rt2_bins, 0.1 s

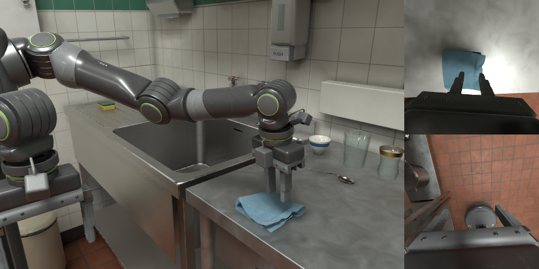R 592 94 992, 0 0 -100, 0 -100 0, 110. L 655 541 961, 1 10 -99, 99 -12 0, 34. Camera 1058 48 1307, -77 55 -32, 59 80 -3

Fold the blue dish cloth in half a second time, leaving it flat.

0 128 128 128 128 128 128 0 132 127 125 139 127 128 175
